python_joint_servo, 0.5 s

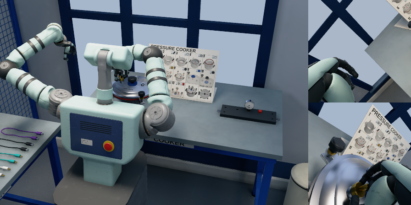R joints 139 15 -99 76 132 -108 151, 501 105 1034, 0 0 -100, 84 -55 0, 14, tips 14 21 90, 14 58 91, 5 37 56. L joints 101 106 -59 110 126 -95 61, 474 382 1141, -1 0 -100, -100 0 1, 37, tips 13 -5 95, 13 -73 96, 6 -36 62. Torso joints 181. Base. Camera -1066 -563 1924, 82 25 -52, 29 -96 -1
right.servo_j([2.419, 0.260, -1.733, 1.320, 2.306, -1.877, 2.634])
right.gripper.move(0.014)
right.move_thumb(0.014, 0.021, 0.090)
right.move_index(0.014, 0.058, 0.091)
right.move_middle(0.005, 0.037, 0.056)
left.servo_j([1.768, 1.853, -1.029, 1.912, 2.205, -1.665, 1.062])
left.gripper.move(0.037)
left.move_thumb(0.013, -0.005, 0.095)
left.move_index(0.013, -0.073, 0.096)
left.move_middle(0.006, -0.036, 0.062)
torso.move(0.181)
base.move(0.000, 0.000, 0.000)

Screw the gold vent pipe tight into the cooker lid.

right.servo_j([2.067, 0.564, -1.357, 1.658, 1.740, -1.463, 1.591])
right.gripper.move(0.015)
right.move_thumb(0.014, 0.020, 0.090)
right.move_middle(0.005, 0.037, 0.059)
left.servo_j([1.766, 1.858, -1.029, 1.911, 2.206, -1.660, 1.056])
left.move_thumb(0.013, -0.004, 0.096)
left.move_middle(0.006, -0.037, 0.062)
